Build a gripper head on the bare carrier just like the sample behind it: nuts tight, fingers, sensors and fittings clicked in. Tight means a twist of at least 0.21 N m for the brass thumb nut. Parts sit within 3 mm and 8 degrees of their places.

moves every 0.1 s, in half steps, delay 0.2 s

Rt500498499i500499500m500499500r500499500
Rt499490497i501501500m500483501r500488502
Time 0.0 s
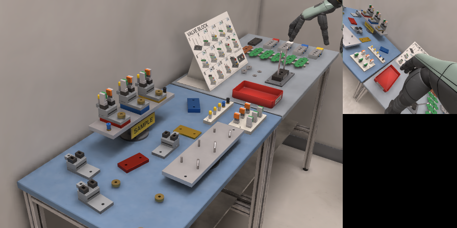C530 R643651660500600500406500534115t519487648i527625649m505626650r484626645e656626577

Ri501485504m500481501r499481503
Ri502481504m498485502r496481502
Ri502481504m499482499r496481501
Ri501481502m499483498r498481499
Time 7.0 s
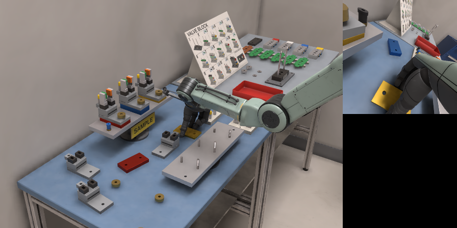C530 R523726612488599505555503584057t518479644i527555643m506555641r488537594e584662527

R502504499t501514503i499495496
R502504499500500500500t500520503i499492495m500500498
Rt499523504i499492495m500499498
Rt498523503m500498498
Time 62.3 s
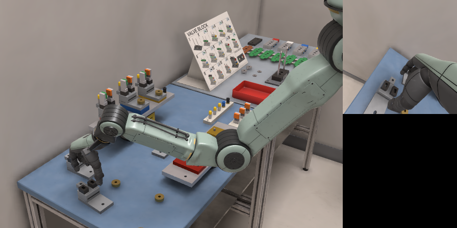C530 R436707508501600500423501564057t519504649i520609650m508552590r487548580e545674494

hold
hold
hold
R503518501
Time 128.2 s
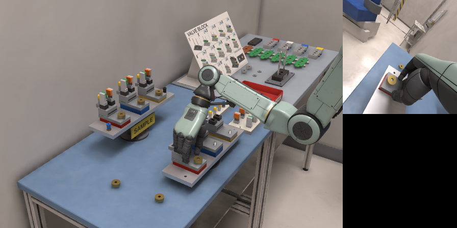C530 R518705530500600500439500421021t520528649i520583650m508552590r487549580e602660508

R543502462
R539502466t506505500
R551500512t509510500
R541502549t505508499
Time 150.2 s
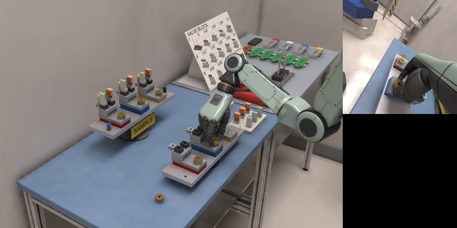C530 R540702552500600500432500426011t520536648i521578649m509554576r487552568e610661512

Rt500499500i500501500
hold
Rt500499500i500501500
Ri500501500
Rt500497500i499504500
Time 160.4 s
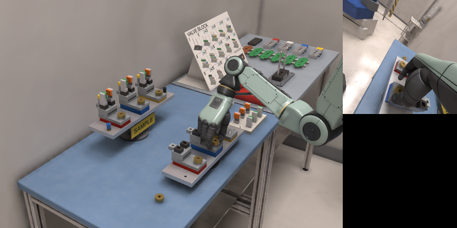C530 R541703546500600500432500426027t518522649i520584650m508552589r487549579e612663508

R468500535t499500500
R458500540t498499500i499500500
R464500548i499496499
R456500507i499493499
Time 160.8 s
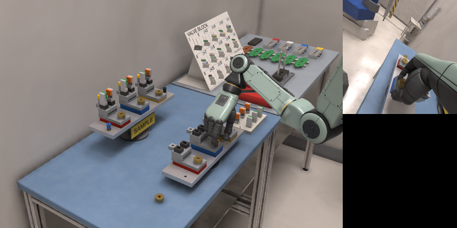C530 R544703553500600499433499426022t521529649i521588651m508552589r487549579e611662512

R450498456i500496499
R488498450i500499500
R533498467
R541500463i500501500
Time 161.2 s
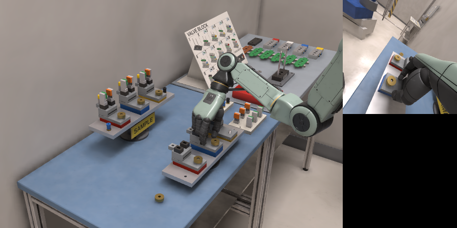C530 R534703554500600499432500426020t519528649i520584650m508552589r487549579e606660515

R536502456t506502500
R546502494t508507500
R557500540t505508499
R540500542t501502500
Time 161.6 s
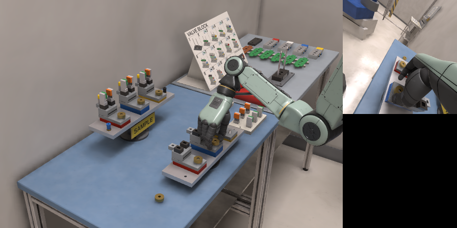C530 R541703546500600500432500426027t517522649i520584650m508552589r487549579e612663508

R516502521t499500500
Rt498499500
hold
hold
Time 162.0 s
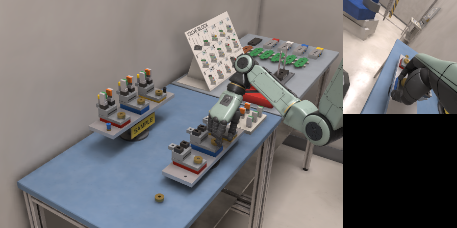C530 R549703552499600500432499426021t521528649i520584650m508552589r487549579e614663509

hold
hold
hold
hold
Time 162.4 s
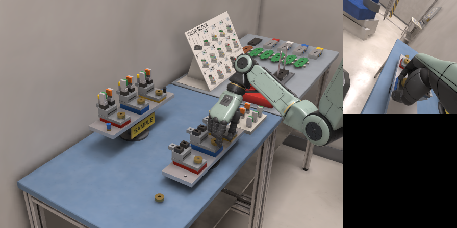C530 R549703552500600500432500426021t520528649i520584650m508552589r487549579e614663509

hold
R472500503
R450500512
R453500536
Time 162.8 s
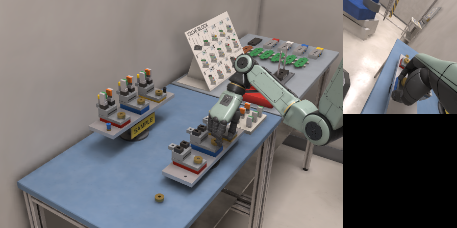C530 R549703552500600500432500426021t520528649i520584650m508552589r487549579e614663509

R465500550
R457500509i499494500
R450498456
R487498448i500499500
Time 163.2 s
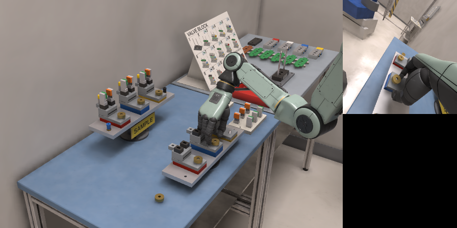C530 R540703557500600500433500426023t520528649i520587650m508552589r487549579e608660516

R533500465
R541500463
R536502456t507503501
R550502492t511508500
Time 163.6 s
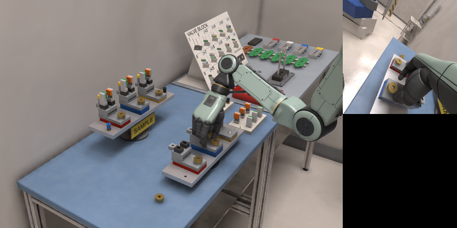C530 R536703550500600501432500426024t513525648i520584650m508552589r487549579e609661512

R554500539t507510499
R515500546t502503500
R466500534t499500500
R458500540
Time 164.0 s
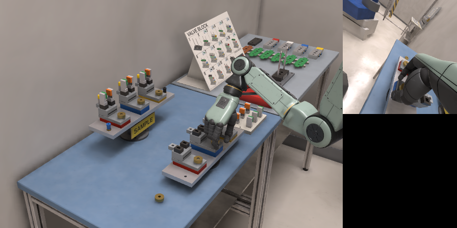C530 R547703549499600500432500426020t521529649i520584650m508552589r487549579e614663508

R467500549t498499500
R457500504i500494499
R449498454t499499500
R488498450i500499500
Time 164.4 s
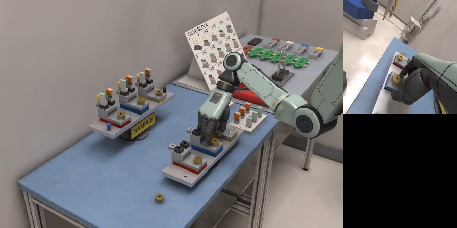C530 R540703558500600499433500426022t520529649i520587650m508552589r487549579e608660516

R533498469
R542500464
R537502454t507503500
R548502493t509508500
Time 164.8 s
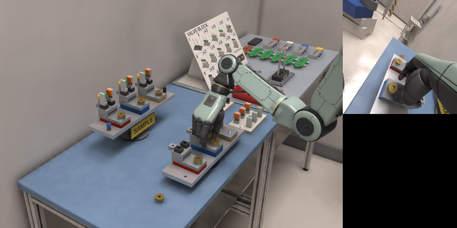C530 R537703550500600501432500426024t514525649i520584650m508552589r487549579e609661512

R553500542t505509499
R513500547t501502500
R466500534t499500500
R458500540
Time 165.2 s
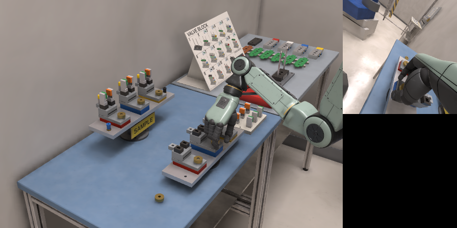C530 R547703549499600500432500426021t521529649i520584650m508552589r487549579e614663508

R467500549t498499500
R458500506
R450498456
R488498450
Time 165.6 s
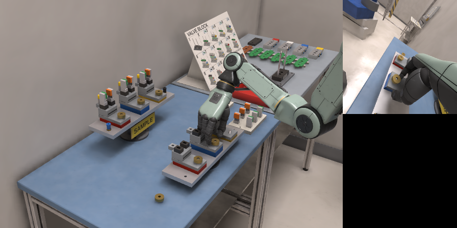C530 R540703557500600499433500426022t520529649i520587650m508552589r487549579e608660516

R533498467
R541500463
R538502456t507503500
R548502493t510508500
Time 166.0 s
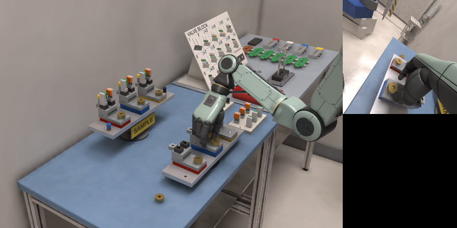C530 R536703550500600501432500426024t513526649i520584650m508552589r487549579e609661512

R553500542t506509499
R513500547t501502500
R467500528t499500500
R459500508t498499500
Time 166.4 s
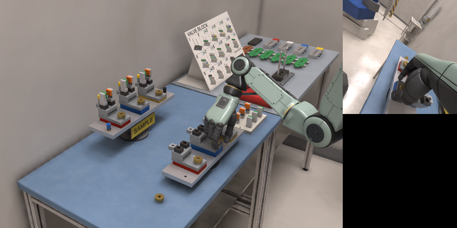C530 R547703549499600500432500426021t521528649i520584650m508552589r487549579e614663508

R473500496
hold
hold
R503498501
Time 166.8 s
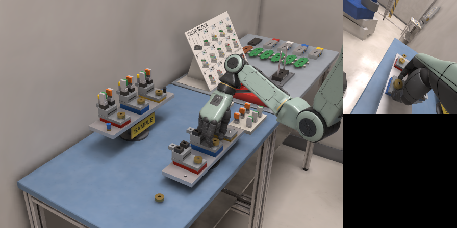C530 R540703552500600500433500426021t520528649i520585650m508552589r487549579e610661512

hold
hold
hold
Rt500501500i500498500
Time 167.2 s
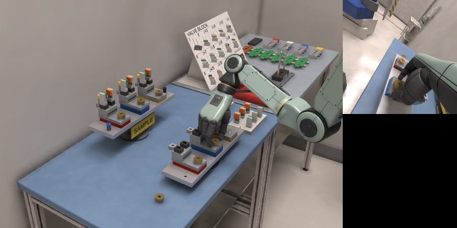C530 R540703552500600500432500426021t520528648i520584650m508552589r487549579e610661512

Rt499505500i500495500
R500500500t500508500i501492500
Rt500510500i501489500
Rt500504499i500495499
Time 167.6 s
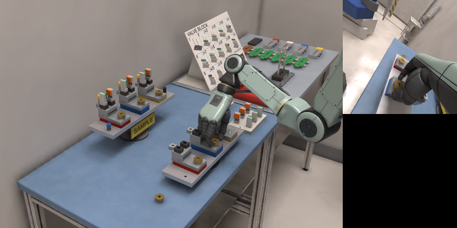C530 R540703552500600500432500426019t520530648i520583650m508552589r487549579e610661512

Rt502518494i503481493m500500498r500500498
Rt503533486i506467485m500500496r500500496
Rt505540482i508461481
Rt504539483m500500496r500500497
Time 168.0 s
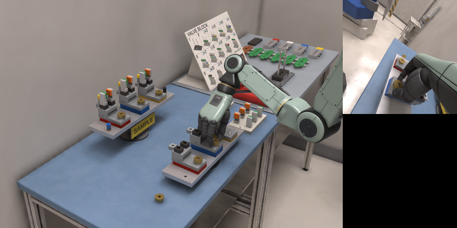C530 R540703551500600500432500426012t520534648i520577650m508552589r487549579e610661512

Rt505539483i505461481m500500496r500500497
Rt506539483i507461482m500500496r500500497
Rm500500496r500500497
Rm500500496r500501497
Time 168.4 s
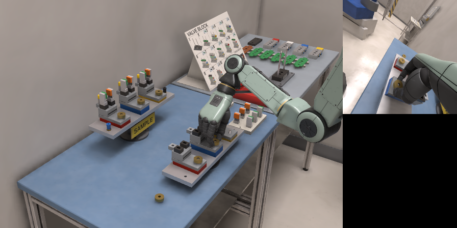C530 R540703551500600500432500426009t518536648i521576649m508552584r487549574e610661512

R500498500500502500500
R500498500500514500500m500500497r500501497
R500498500500526500500
R500498500500530500500m500501498r500501498
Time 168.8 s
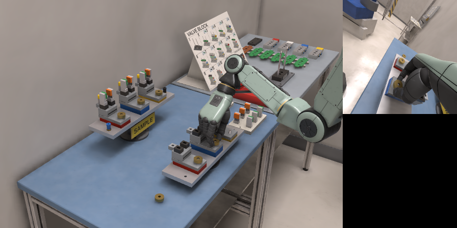C530 R540703552500600500432500427009t519536648i521576650m508552579r487550571e610661512

R500498500500530500500
R498500501501532502500t511540483m500501499r500502499
R499498503503532501500
R499498503502532499500
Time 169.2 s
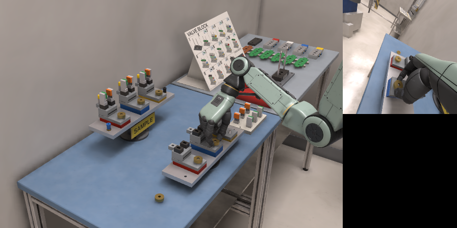C530 R540703551500600499418500443009t515536647i522576650m508553576r487551568e614663507

R499500503500532500500
R501498502501532502500t514540482i506463482
R501498502500532500500
R501498502502532499500
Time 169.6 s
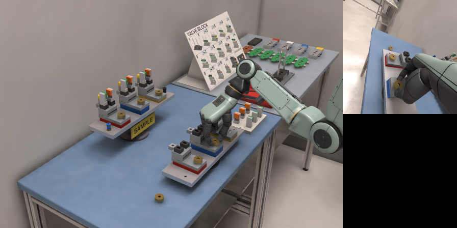C530 R540703551500600499407500464009t514536648i522575649m508554576r487552568e618664501

R501500502502532499500
R501498502500532500500
R501498502500532500500t515540482
R501500502503532501500
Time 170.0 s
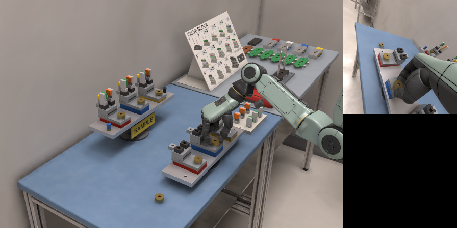C530 R540703551500600500401500487009t515536648i522575649m508554576r487552568e623665496

R503498501503530501500
R503498501500520500500t516541482i506464483
hold
Rt517541482
